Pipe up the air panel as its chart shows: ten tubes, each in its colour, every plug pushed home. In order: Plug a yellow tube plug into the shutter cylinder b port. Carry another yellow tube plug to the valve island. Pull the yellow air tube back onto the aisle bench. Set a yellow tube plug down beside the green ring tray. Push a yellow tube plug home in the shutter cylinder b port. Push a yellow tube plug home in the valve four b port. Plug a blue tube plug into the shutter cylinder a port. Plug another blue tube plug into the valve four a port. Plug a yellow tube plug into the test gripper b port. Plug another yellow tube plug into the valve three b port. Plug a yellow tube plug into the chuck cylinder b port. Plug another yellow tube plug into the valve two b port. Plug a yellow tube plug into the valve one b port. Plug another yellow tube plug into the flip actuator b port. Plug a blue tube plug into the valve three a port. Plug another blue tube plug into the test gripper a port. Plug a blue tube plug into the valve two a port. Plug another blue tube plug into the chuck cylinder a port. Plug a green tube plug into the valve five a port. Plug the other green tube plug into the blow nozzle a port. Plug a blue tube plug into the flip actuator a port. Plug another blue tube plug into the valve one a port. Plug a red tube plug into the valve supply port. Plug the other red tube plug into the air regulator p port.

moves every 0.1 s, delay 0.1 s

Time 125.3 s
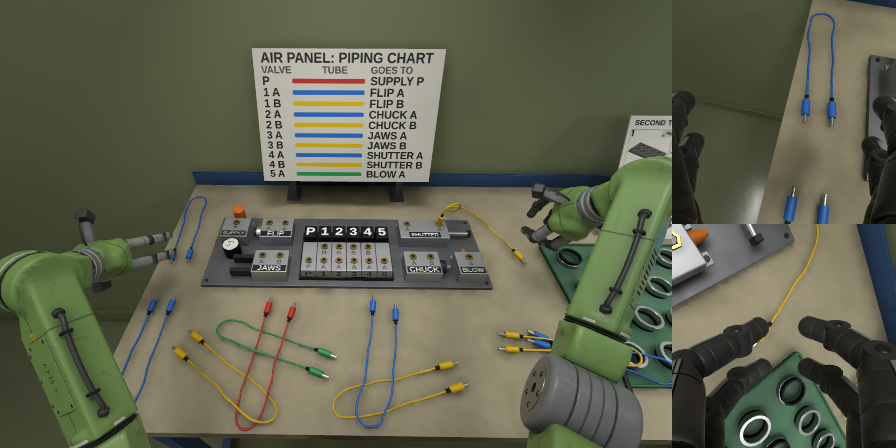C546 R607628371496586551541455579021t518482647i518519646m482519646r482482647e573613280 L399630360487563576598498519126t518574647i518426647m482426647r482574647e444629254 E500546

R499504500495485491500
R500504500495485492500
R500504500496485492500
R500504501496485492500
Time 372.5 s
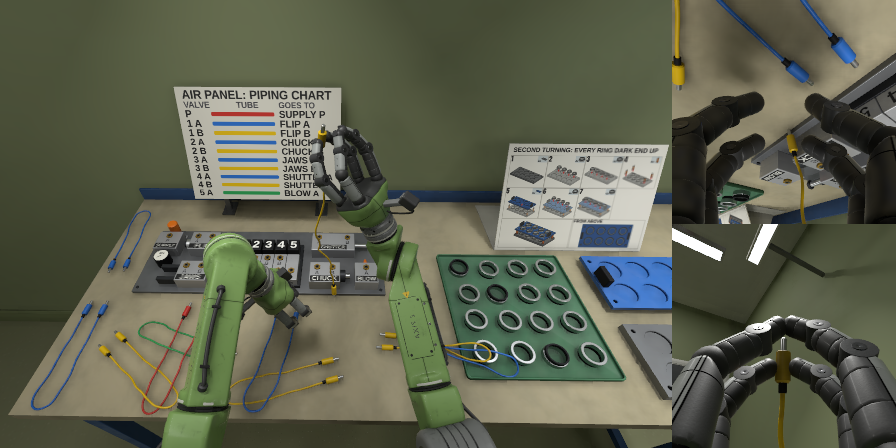C546 R501568358454414520550493586000t519496647i518507648m482511647r482487647e545646271 L474668346528593522441499581029t518523647i518477647m482477647r482523646e453632259 E500546

R498500492500495500500
R498501492500496500500
R498502493500496500500
R498502493501496500500
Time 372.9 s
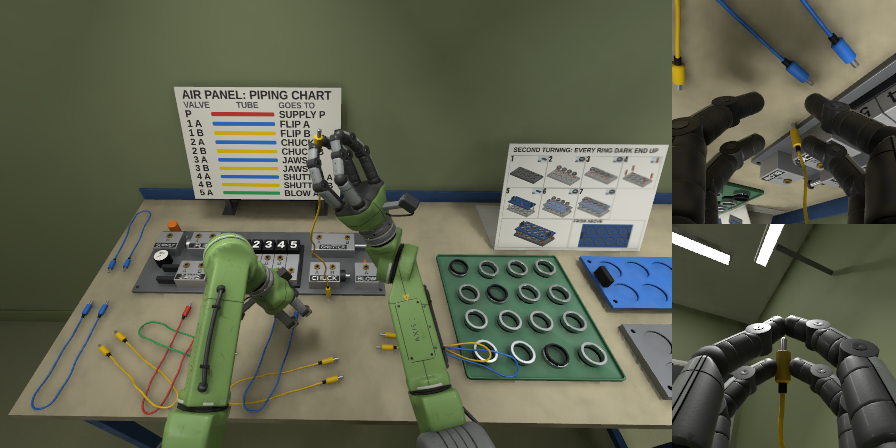C546 R499568355452414517545493589000t519496647i518507648m482511647r482487647e545647270 L474668346528593522441499581029t518523647i518477647m482477647r482523646e453632259 E500546

R499501494501496500500
R499500495
R500500495500498500500
R500500496
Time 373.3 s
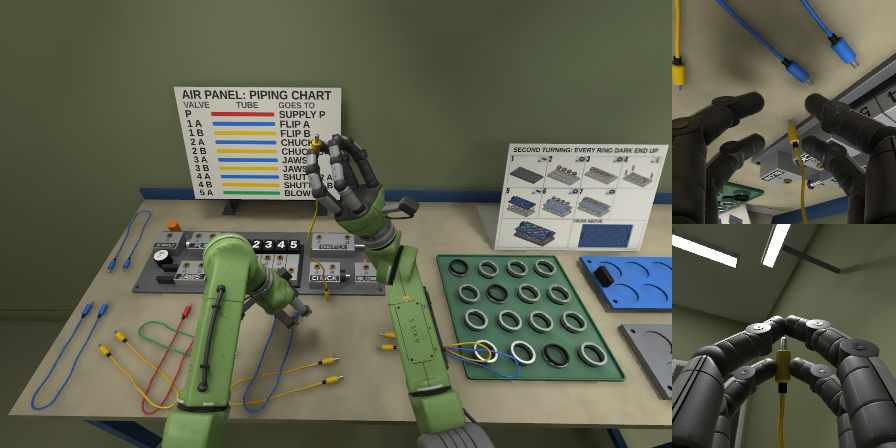C546 R499569353452414515541493591000t519496647i518507648m482511647r482487647e545647269 L474668346528593522441499581029t518523647i518477647m482477647r482523646e453632259 E500546

hold
R500499498
hold
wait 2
L502502500499497499500t500497500i500503500m500503500r500498500
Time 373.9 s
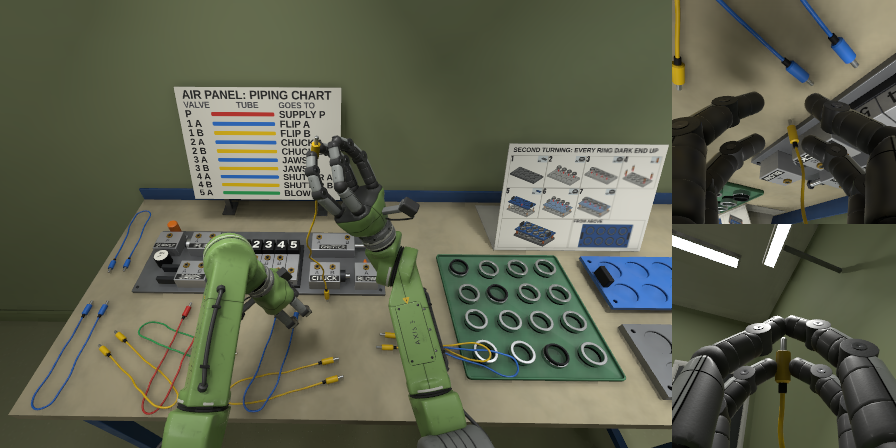C546 R499569352452414514540493592000t519496647i518507648m482511647r482487647e545647269 L474668346528593522441499581029t518523647i518477647m482477647r482523646e453632259 E500546

L505505501497494499500t500497499i500504499m500503499r500497499
L508508502495491499500t500495498i500508497m500507498r500494498
L509509503494490499500t500499500i500501500m500501500r500500501
L509510504494489499500t500497499i500504499m500504499r500497499
